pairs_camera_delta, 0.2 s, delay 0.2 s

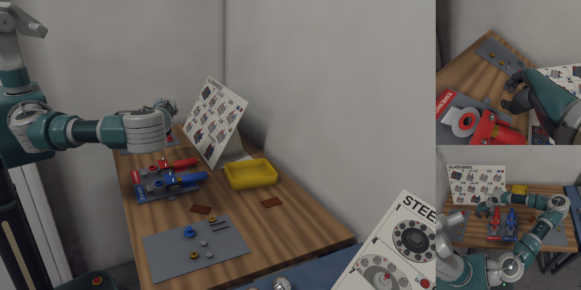R -232 -1 1224, 0 87 48, -33 -46 82, 22, tips 15 28 125, 24 65 125, 7 66 126, -10 40 66, -21 39 60. Base. Camera 1530, -1 -89 -46

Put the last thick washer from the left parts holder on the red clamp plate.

position x=-36 y=-39 z=+95 rotation rx=-0.9 ry=+0.3 rz=-0.8 grip=-1 thumb thumb_x=+0 thumb_y=+1 thumb_z=+0 index index_x=+0 index_y=+0 index_z=+0 middle middle_x=+0 middle_y=+0 middle_z=+0 ring ring_x=+0 ring_y=+0 ring_z=+0 little little_x=+0 little_y=+0 little_z=+0 | base forward=+0 left=+0 turn_left=+0.0
